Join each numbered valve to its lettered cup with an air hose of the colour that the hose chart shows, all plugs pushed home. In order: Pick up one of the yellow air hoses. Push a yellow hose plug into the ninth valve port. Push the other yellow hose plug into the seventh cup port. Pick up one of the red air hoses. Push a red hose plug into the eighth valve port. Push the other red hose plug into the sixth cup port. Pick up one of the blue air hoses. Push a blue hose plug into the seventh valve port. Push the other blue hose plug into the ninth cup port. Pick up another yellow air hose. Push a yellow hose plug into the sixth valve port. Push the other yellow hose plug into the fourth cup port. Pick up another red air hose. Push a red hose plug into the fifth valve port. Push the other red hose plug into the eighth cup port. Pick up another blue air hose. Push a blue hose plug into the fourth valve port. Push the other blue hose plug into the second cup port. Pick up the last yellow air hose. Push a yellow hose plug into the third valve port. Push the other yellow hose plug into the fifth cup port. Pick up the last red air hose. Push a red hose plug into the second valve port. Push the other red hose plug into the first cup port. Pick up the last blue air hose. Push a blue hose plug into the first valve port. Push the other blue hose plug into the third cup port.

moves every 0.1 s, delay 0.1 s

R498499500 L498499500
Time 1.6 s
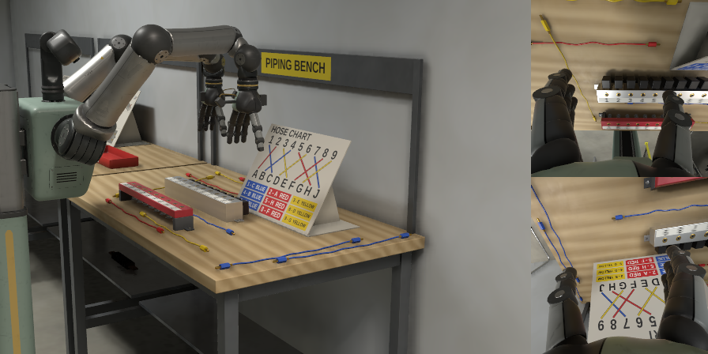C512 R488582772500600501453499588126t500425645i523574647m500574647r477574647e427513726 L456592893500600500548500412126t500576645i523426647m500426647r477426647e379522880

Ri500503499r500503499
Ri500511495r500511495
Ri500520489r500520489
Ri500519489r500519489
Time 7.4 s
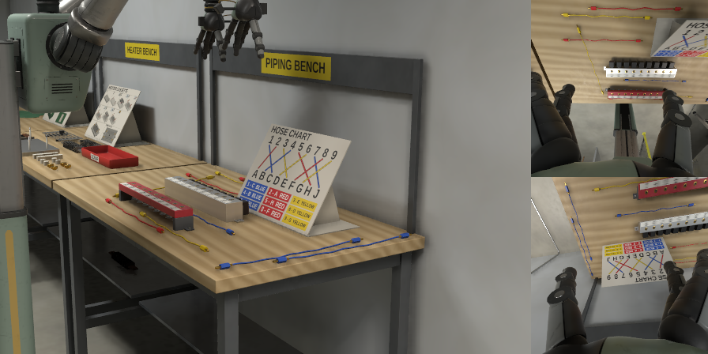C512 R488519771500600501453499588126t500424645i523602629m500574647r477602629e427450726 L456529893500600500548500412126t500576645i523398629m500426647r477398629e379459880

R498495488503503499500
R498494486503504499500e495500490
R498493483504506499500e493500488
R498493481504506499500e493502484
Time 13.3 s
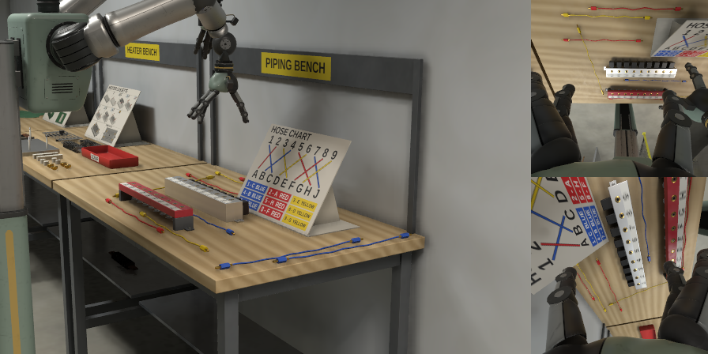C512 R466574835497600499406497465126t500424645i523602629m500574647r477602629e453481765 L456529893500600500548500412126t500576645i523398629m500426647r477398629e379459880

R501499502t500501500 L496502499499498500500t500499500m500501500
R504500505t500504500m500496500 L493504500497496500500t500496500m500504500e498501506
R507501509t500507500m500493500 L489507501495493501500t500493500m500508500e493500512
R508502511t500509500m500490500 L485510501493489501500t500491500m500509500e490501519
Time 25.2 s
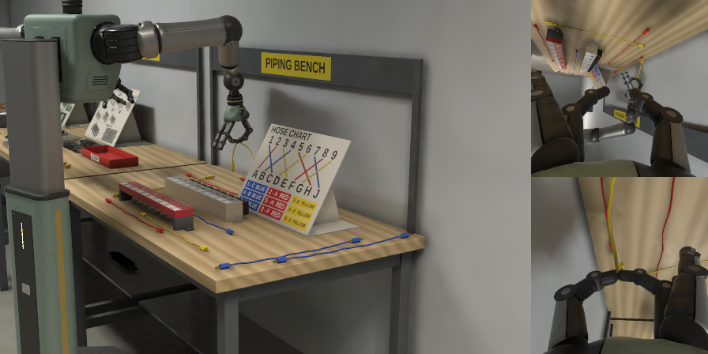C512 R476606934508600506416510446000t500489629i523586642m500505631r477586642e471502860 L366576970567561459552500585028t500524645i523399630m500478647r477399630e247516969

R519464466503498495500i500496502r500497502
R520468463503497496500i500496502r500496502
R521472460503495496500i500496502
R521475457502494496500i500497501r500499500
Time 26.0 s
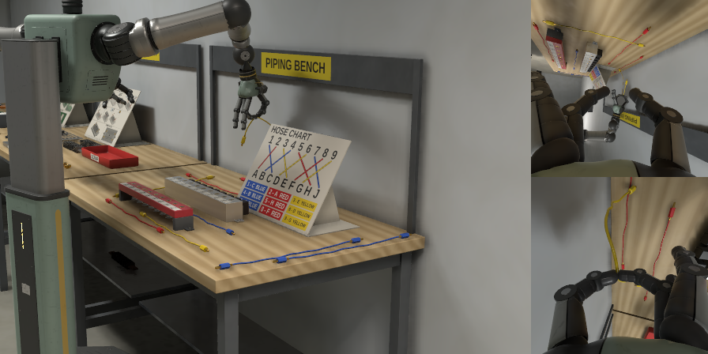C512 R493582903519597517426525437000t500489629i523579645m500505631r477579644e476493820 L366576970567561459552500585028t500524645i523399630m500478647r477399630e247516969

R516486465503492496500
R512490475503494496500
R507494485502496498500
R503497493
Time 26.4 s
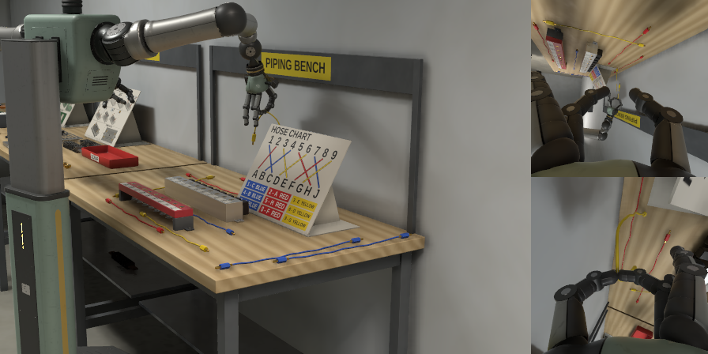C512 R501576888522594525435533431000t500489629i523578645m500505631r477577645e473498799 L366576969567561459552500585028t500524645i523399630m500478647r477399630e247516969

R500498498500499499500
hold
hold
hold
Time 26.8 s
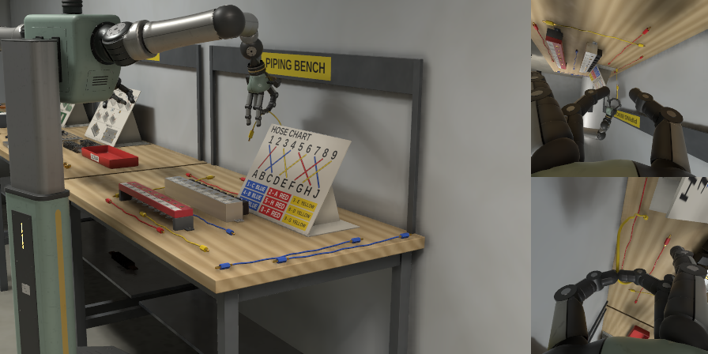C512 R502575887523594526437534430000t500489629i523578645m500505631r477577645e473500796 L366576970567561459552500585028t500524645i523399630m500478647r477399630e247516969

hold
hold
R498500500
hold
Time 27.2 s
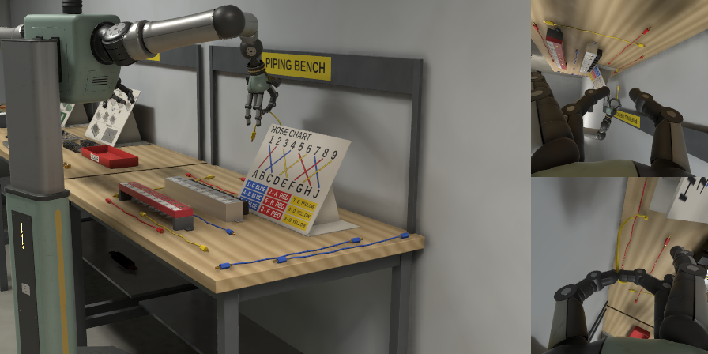C512 R502575887523594526437534430000t500489629i523578645m500505631r477577645e473500796 L366576970567561459552500585028t500524645i523399630m500478647r477399630e247516969

R499499500
hold
hold
hold
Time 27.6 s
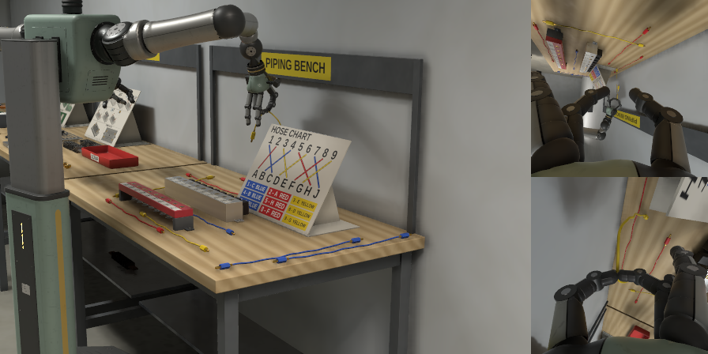C512 R502575887523594526437534430000t500489629i523578645m500505631r477577645e473499797 L366576970567561459552500585028t500524645i523399630m500478647r477399630e247516969

hold
hold
hold
hold
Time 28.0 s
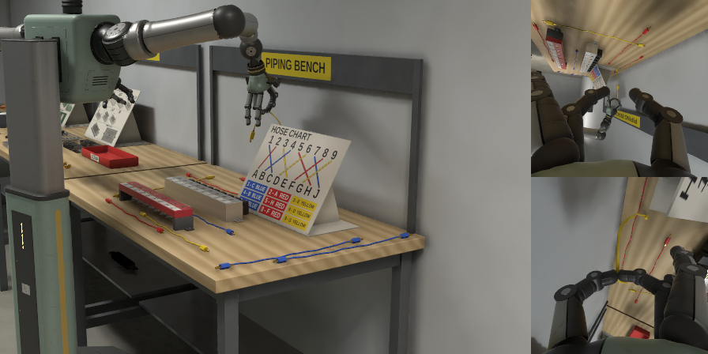C512 R502575887523594526437534430000t500489629i523578645m500505631r477577645e473499797 L366576970567561459552500585028t500524645i523399630m500478647r477399630e247516969

hold
hold
hold
hold
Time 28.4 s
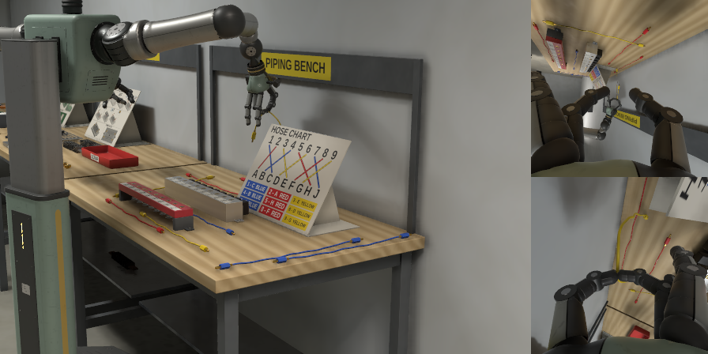C512 R502575887523594526437534430000t500489629i523578645m500505631r477577645e473499797 L366576970567561459552500585028t500524645i523399630m500478647r477399630e247516969

hold
hold
hold
hold
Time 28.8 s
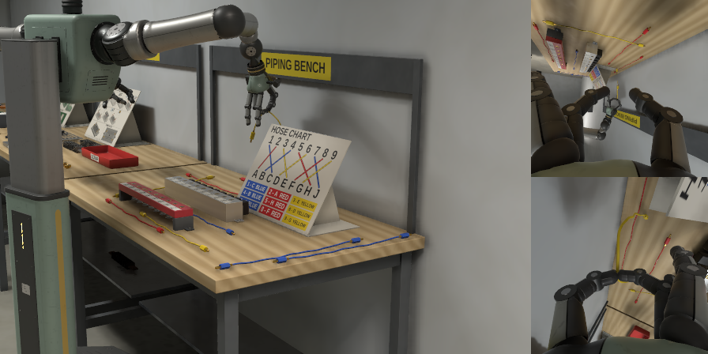C512 R502575887523594526437534430000t500489629i523578645m500505631r477577645e473499797 L366576970567561459552500585028t500524645i523399630m500478647r477399630e247516969

hold
hold
hold
hold
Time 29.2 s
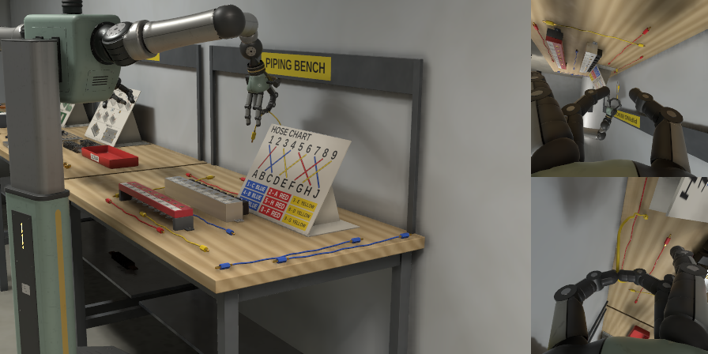C512 R502575887523594526437534430000t500489629i523578645m500505631r477577645e473499797 L366576970567561459552500585028t500524645i523399630m500478647r477399630e247516969

hold
hold
hold
hold
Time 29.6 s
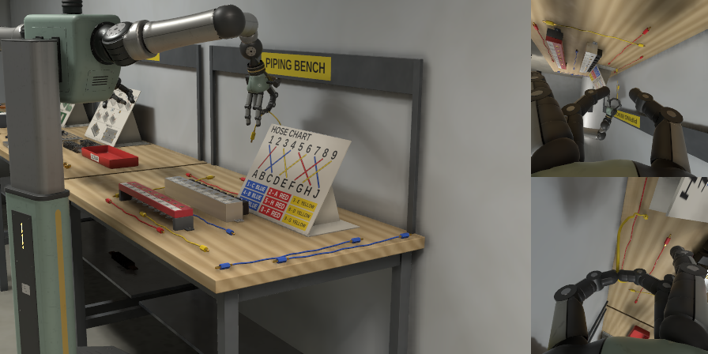C512 R502575887523594526437534430000t500489629i523578645m500505631r477577645e473499797 L366576970567561459552500585028t500524645i523399630m500478647r477399630e247516969

hold
hold
hold
hold
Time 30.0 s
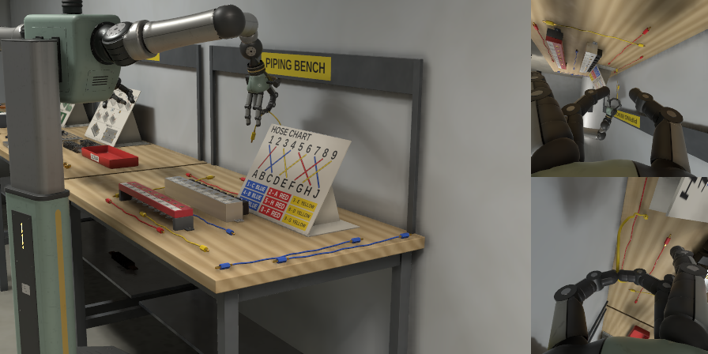C512 R502575887523594526437534430000t500489629i523578645m500505631r477577645e473499797 L366576970567561459552500585028t500524645i523399630m500478647r477399630e247516969

hold
hold
hold
hold
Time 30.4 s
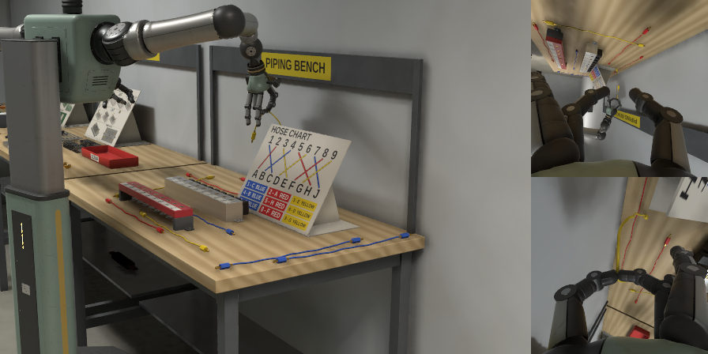C512 R502575887523594526437534430000t500489629i523578645m500505631r477577645e473499797 L366576970567561459552500585028t500524645i523399630m500478647r477399630e247516969

hold
R499499501 B500500499
R498499503 B500499498
R497499506500499500500 B499499496
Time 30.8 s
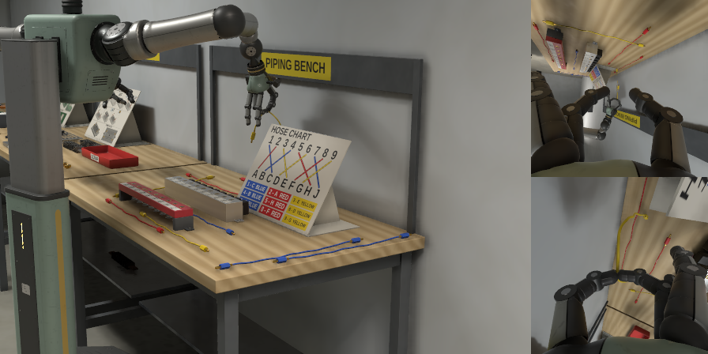C512 R502575887523594526437534430000t500489629i523578645m500505631r477577645e473499797 L366576970567561459552500585028t500524645i523399630m500478647r477399630e247516969

R497500508 B499499494
R497499509500499500500 B499498493
R496499512500498500500e502491512 B498497492
R496499514500497500500 B498497490
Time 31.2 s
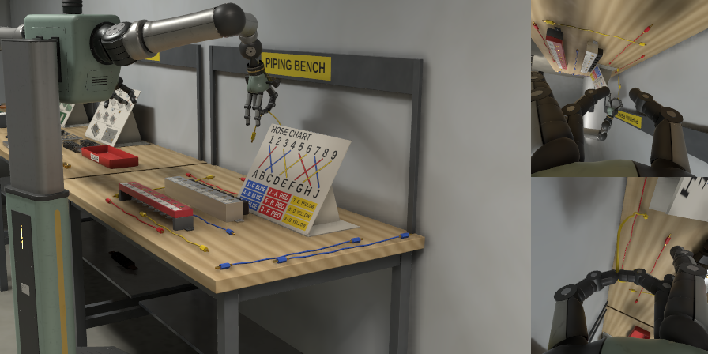C512 R501575888523594525437534430000t500489629i523578645m500505631r477577645e473497798 L368576968567561458554500584028t500524645i523399630m500478647r477399630e250516970

R495499516500497500500 B498497488
R495499518501498500500 B497496487
R494499521501497500500 B497495486
R494499521500497500500 B497495485
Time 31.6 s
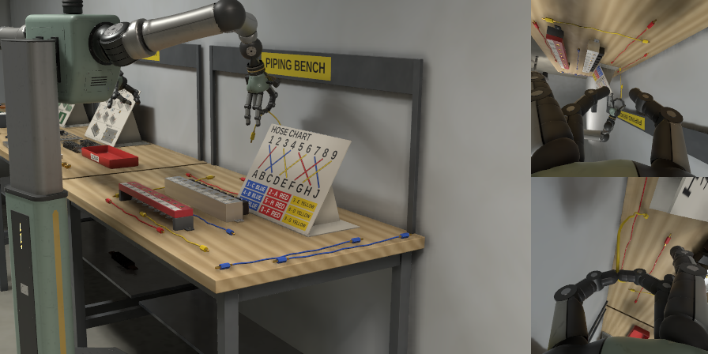C512 R501575888523594525437534430000t500489629i523578645m500505631r477577645e473495798 L372576966565561455556500583028t500524645i523399630m500478647r477399630e254516971

R494500523500497500500 B497495483
R493499526500496500500 B496495482
R492499527501496500500 B496495481
R491499528501496500500 B496495480
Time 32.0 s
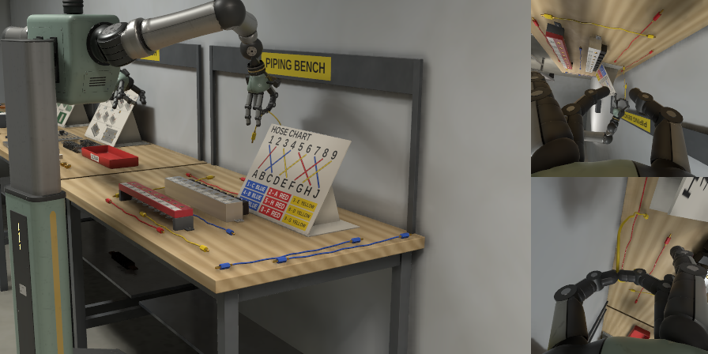C512 R502575888523594525437534430000t500489629i523578645m500505631r477577645e473493798 L379576961563561452560500580028t500524645i523399630m500478647r477399630e260516973

R491499529500496500500 B496494480
R491499531500496500500e502493532 B496493479
R492499532501495500500e501493532 B496493478
R491499532501495500500 B495494477
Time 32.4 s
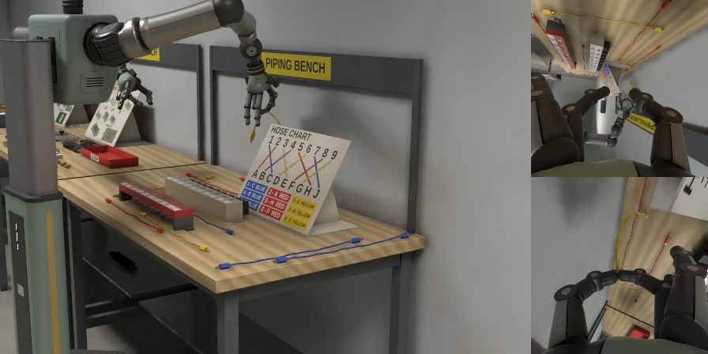C512 R501575888523594525437534430000t500489629i523578645m500505631r477577645e472490799 L386576955560561448565500576028t500524645i523399630m500478647r477399630e269516974

R491499532500495500500 B495494477
R490499534500495500500 B495493476
R489499535500495500500 B495493476
R490499534501496499500 B495493476
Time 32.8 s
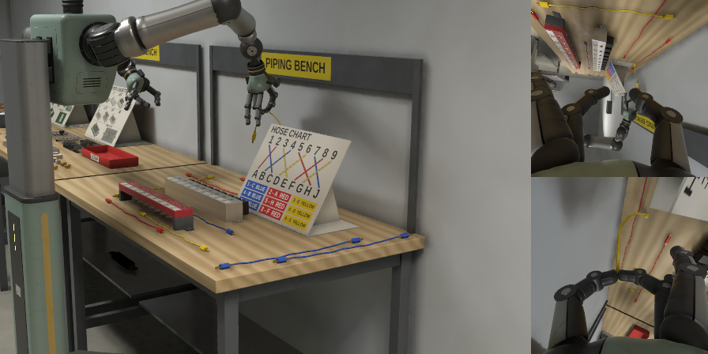C512 R501575888522594525438534430000t500489629i523578645m500505631r477577645e469489799 L394576948556561444571500571028t500524645i523399630m500478647r477399630e279516975

R490499535501495499500 B495493476
R490499534500495500500 B496492476
R490499534500495500500 B496493475
R491499535501495500500e496500534 B495493475
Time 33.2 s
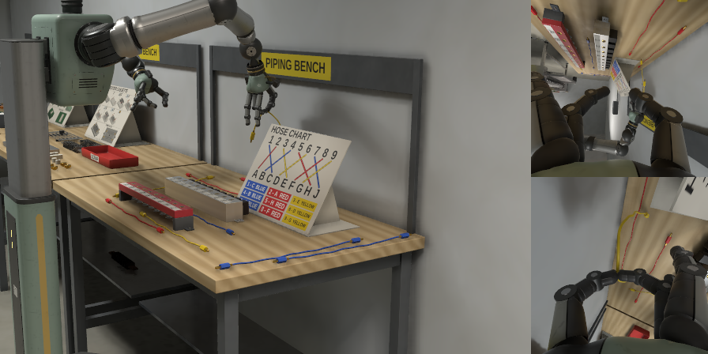C512 R501575888523594525438534430000t500489629i523578645m500505631r477577645e466489800 L402576940552561440576500566028t500524645i523399630m500478647r477399630e289516975

R490500534501495500500 B495493476
R489498533500495500500 B495493477
R490499532500496500500 B495493477
R491499531501496500500 B495493478
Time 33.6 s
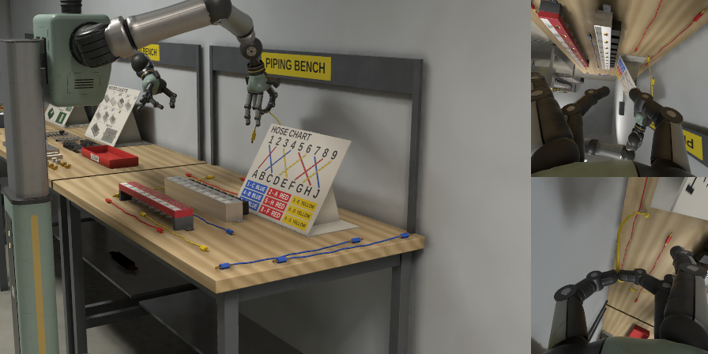C512 R501575888522594525438534430000t500489629i523578645m500505631r477577645e461490801 L410576930547561436581500559028t500524645i523399630m500478647r477399630e301516975

R492499531501495499500 B496494478
R492499530500495499500 B496494478
R491499529500496500500 B496494479
R492499527500497500500 B496494481
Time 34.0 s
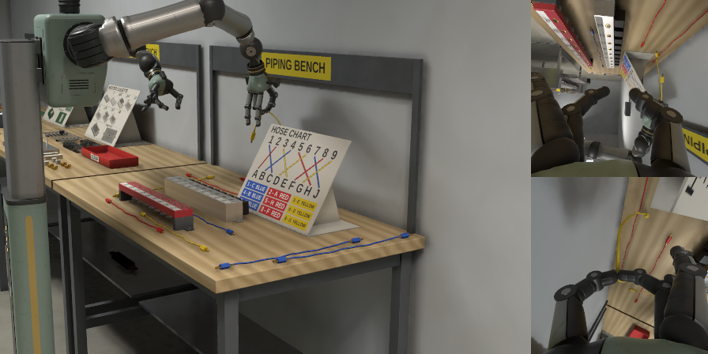C512 R501575888523594526438534430000t500489629i523578645m500505631r477577645e457491802 L416576922543561434584500554028t500524645i523399630m500478647r477399630e308516974

R492499525501497500500 B496495482
R492499524501496500500 B496495482
R493499522500496500500 B497495483
R493499521500497500500 B497495485
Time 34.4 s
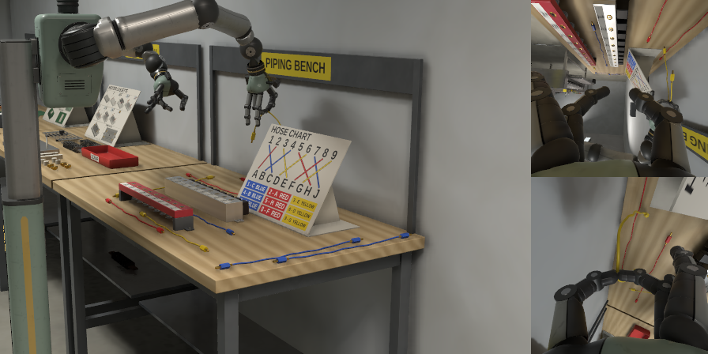C512 R501575888522594526437534430000t500489629i523578645m500505631r477577645e452492803 L420576915539561431587500549028t500524645i523399630m500478647r477399630e316516972

R494499519500498499500 B497496486
R495499517500498499500 B498496487
R495499515500497500500 B498497489
R495499513 B498497491
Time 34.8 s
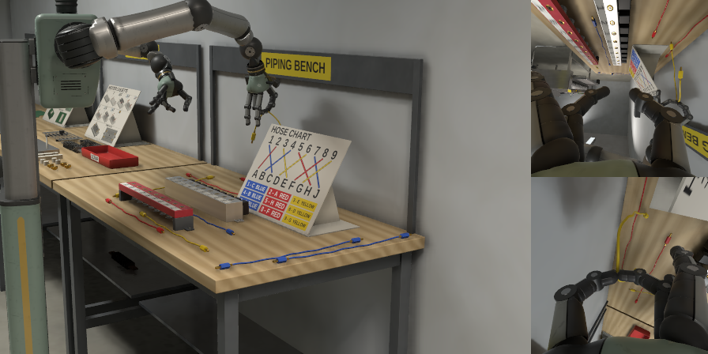C512 R501575888523594525437534430000t500489629i523578645m500505631r477577645e448494805 L423576909536561430589500545028t500524645i523399630m500478647r477399630e322516971

R495499510501499500500 B498498491
R496499508501499499500 B499498493
R498499506500499500500 B499498495
R498499504500499500500 B499498496
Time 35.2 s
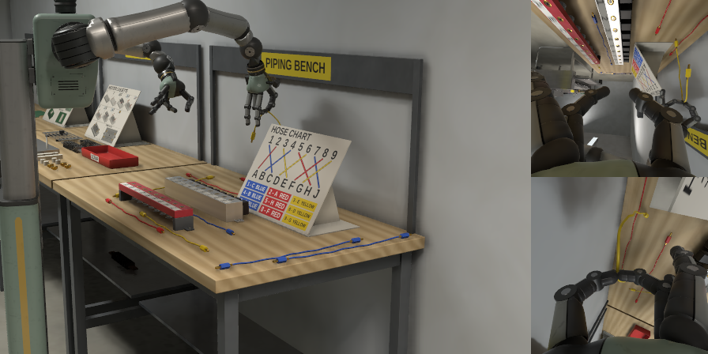C512 R501575888523594526437535430000t500489629i523578645m500505631r477577645e445495806 L425576906534561429590500543028t500524645i523399630m500478647r477399630e325516970

R498499501
R498499499
hold
hold
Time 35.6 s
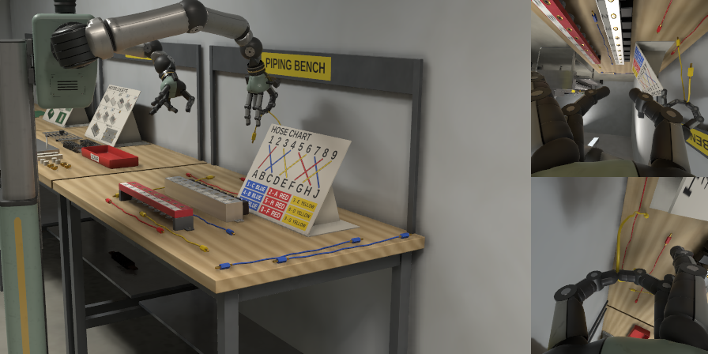C512 R501575888523594526437534430000t500489629i523578645m500505631r477577645e444495806 L426576904533561428591500542028t500524645i523399630m500478647r477399630e326516970

hold
hold
hold
hold
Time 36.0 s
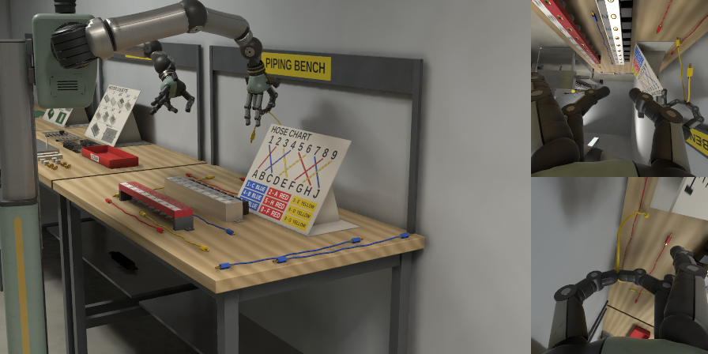C512 R501575888523594526437534430000t500489629i523578645m500505631r477577645e444495806 L426576904534561428591500542028t500524645i523399630m500478647r477399630e326516970

hold
hold
hold
hold
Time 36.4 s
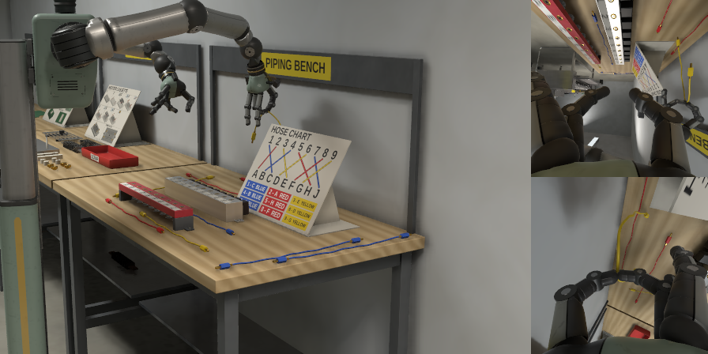C512 R501575888523594526437534430000t500489629i523578645m500505631r477577645e444495806 L426576904533561428591500542028t500524645i523399630m500478647r477399630e326516970

hold
hold
hold
hold
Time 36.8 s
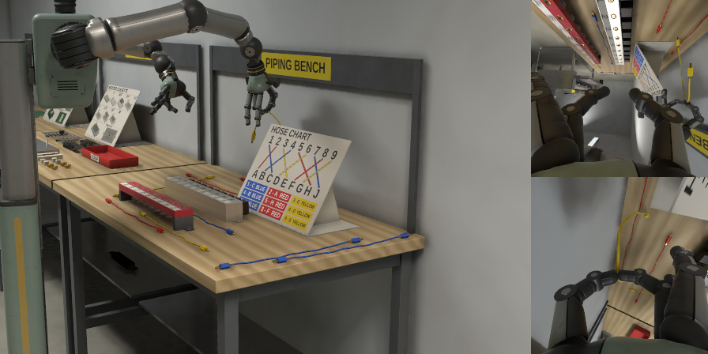C512 R501575888523594526437534430000t500489629i523578645m500505631r477577645e444495806 L426576904533561428591500542028t500524645i523399630m500478647r477399630e326516970

hold
hold
hold
hold
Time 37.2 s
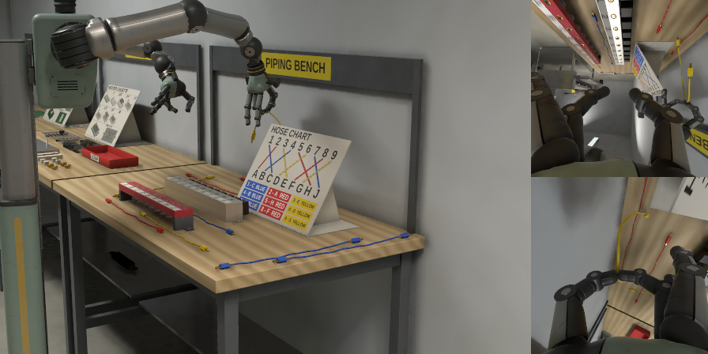C512 R501575888523594526437534430000t500489629i523578645m500505631r477577645e444495806 L426576904533561428591500542028t500524645i523399630m500478647r477399630e326516970

R498497498
R498496498
R499493498
R499491498
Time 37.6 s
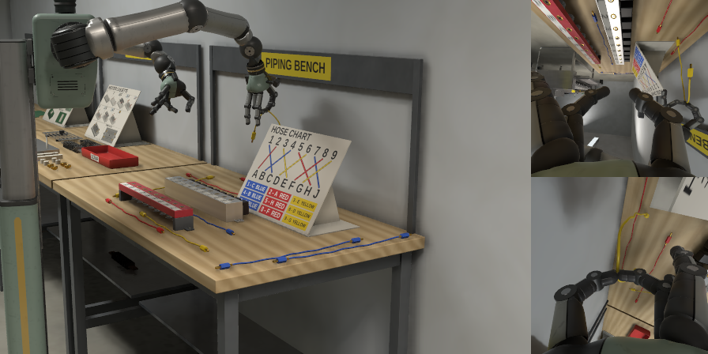C512 R501575888523594526437534430000t500489629i523578645m500505631r477577645e444495806 L426576904533561428591500542028t500524645i523399630m500478647r477399630e326516970

R498488498
R496486498500499500500
R492484496501498499500
R487484495501497499500 L499499498
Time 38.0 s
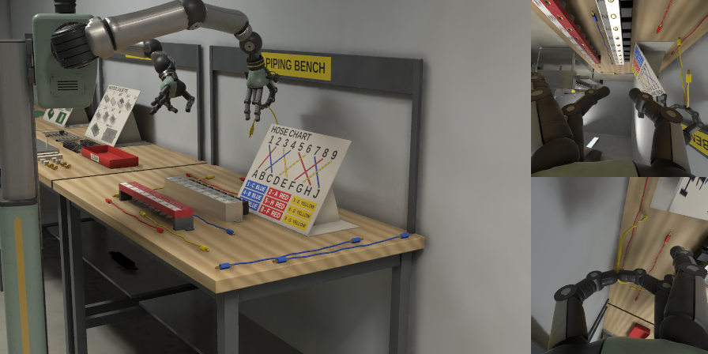C512 R501570888523594526438534430000t500489629i523578645m500505631r477577645e443492806 L426576904533561428591500542028t500524645i523399630m500478647r477399630e326516970

R483482493501496499500 L501501493
R479481492502495499500 L504504487501500500500
R475481490503494498500 L508508479502500501500
R471482487503493498500 L513512470502500501500
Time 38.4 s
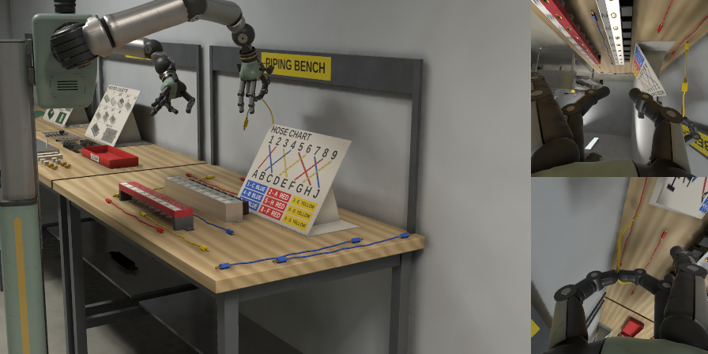C512 R493562886523593530444538427000t500489629i523578645m500505631r477577645e445484794 L427577901533562429591500542028t500524645i523399630m500478647r477399630e331516970

R468483483503492499500 L516516462502500501500
R467485480503491499500 L518517458503500501500
R465486476504490498500 L519518457503500501500
R464487471504489498500 L519518456503500501500e553502491
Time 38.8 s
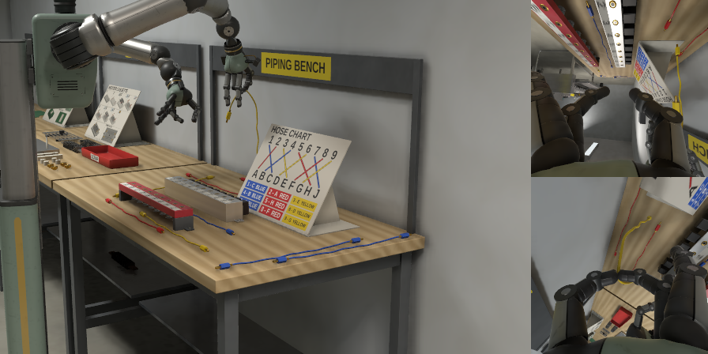C512 R481556880522591536453542423000t500489629i523578645m500505631r477577645e447480781 L434584887532565431591500542028t500524645i523399630m500478647r477399630e345516970

R466489466504489498500 L518518456503499501500e553503488
R470489463504489499500 L518518456503499501500e553505484
R474491459504489499500e494502447 L518519456503500501500e552507480
R479492456505489499500e491505443 L519518457503500500500e551508476
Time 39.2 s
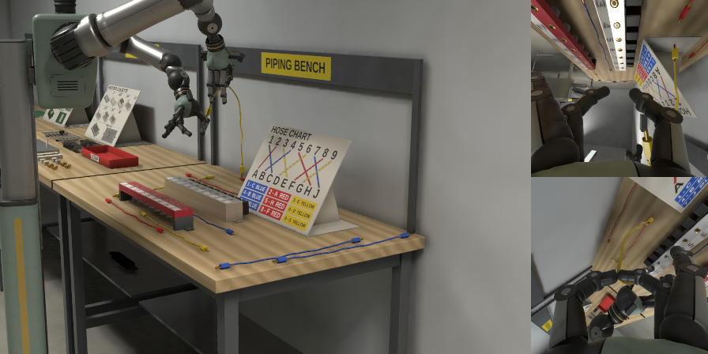C512 R465551864518587546469549419000t500489629i523578645m500505631r477577645e445479754 L443594866530569434591501542028t500524645i523399630m500478647r477399630e373518962

R484493452505489499500e487511439 L519518457503500500500
R488495449505488500500e482518438 L518519456503499501500
R492496449505488500500e478521440 L518518457503499501500
R495498449505488499500e475524444 L518517457503500501500
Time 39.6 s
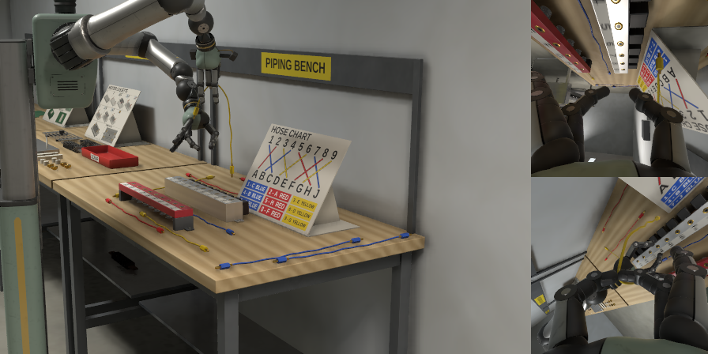C512 R459548846512583554482555419000t500489629i523578645m500505631r477577645e440483733 L451601850529572437591500542028t500524645i523399630m500478647r477399630e389522953

R497501453505488500500e474524451 L518517458503500501500
R498503457504489500500 L518518459503500501500
R499506463504490500500 L516516463502500501500
R500508468504490500500 L513513469502499501500
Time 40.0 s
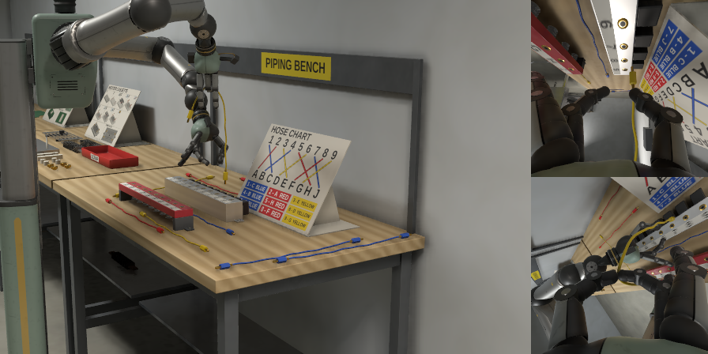C512 R458549823502578562498562422000t500489629i523578645m500505631r477577645e425496707 L461611829527575440591500542028t500524645i523399630m500478647r477399630e409528932

R501509473503492500500 L509509479
R501509478502494501500 L505505487
R500509484501495501500 L501502495
R499509489501496500500
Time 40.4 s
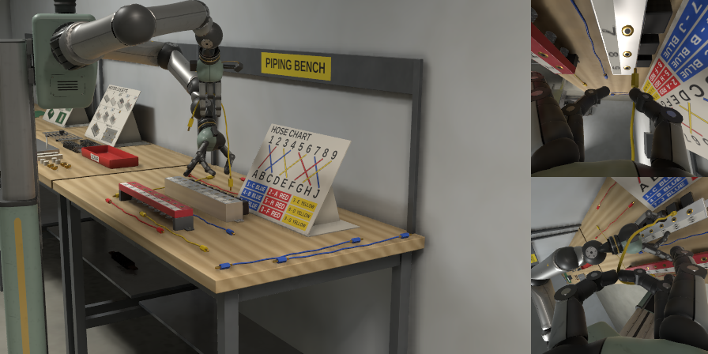C512 R458553812495575566506566425000t500489629i523578645m500505631r477577645e420501701 L465614820527577442591500543028t500524645i523399630m500478647r477399630e412530925

R499508493
R499508497500499500500
R499507499
R499505500
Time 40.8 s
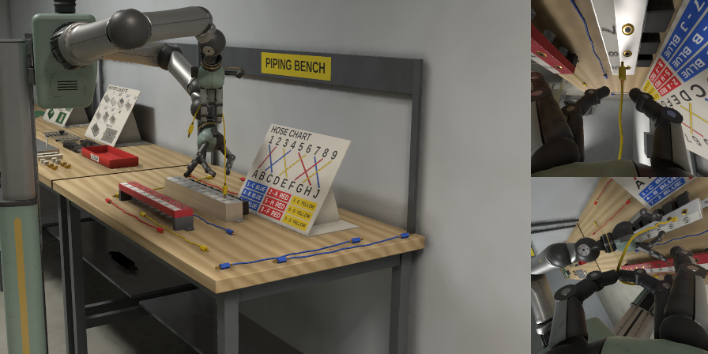C512 R459557809492574566509567426000t500489629i523578645m500505631r477577645e418504699 L465615820527576442590500543028t500524645i523399630m500478647r477399630e412530924

R498503501
R498502501
hold
hold
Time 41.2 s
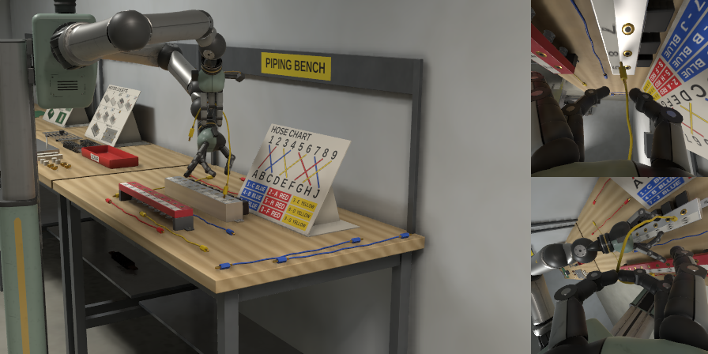C512 R459559809492574566509567426000t500489629i523578645m500505631r477577645e418504699 L465615820527576442590500543028t500524645i523399630m500478647r477399630e413530924

hold
hold
hold
hold
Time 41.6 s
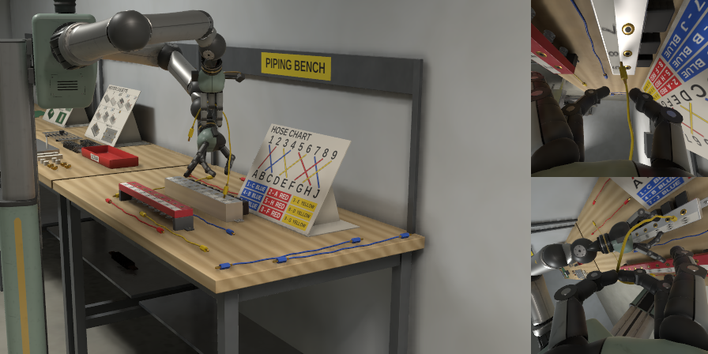C512 R459559808492574566509567426000t500489629i523578645m500505631r477577645e418504699 L465615820527576442590500543028t500524645i523399630m500478647r477399630e413530924

hold
hold
L499499501
R498499502 L499499502
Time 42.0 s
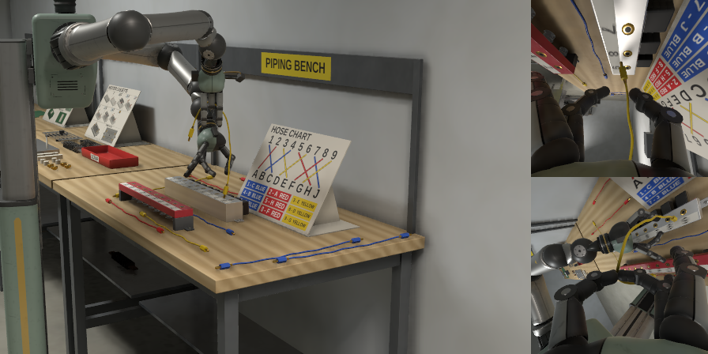C512 R459559809492574566509567426000t500489629i523578645m500505631r477577645e418504699 L465615820527576442590500543028t500524645i523399630m500478647r477399630e413530924

L499499503
hold
hold
hold
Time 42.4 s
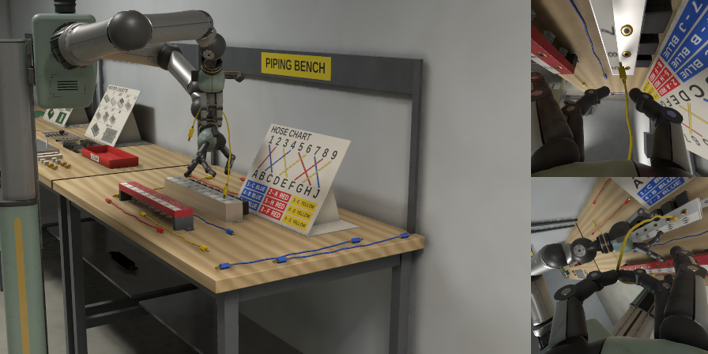C512 R459559809492574566509567426000t500489629i523578645m500505631r477577645e418504699 L465615821527576442590500543028t500524645i523399630m500478647r477399630e412530925

L500502500500498503500
L501506499499496506500
L503511497497493509500
L505514497497491512500
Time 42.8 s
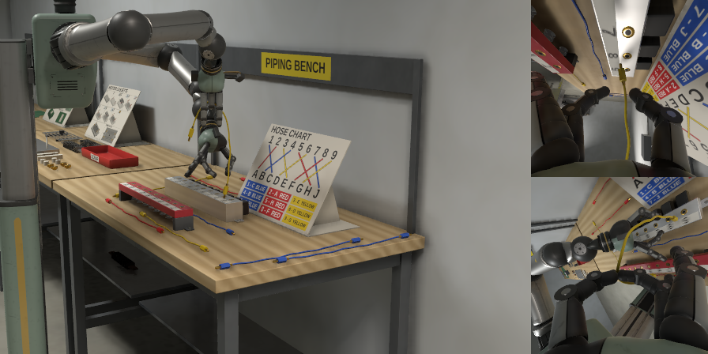C512 R459559809492574566509567426000t500489629i523578645m500505631r477577645e418504699 L465616820526577442589504545028t500524645i523399630m500478647r477399630e413531924

L505514497497492512500
L504512495498493510500
L504510493499496505500
L503507491t500499500i500499499m500502500r500499499
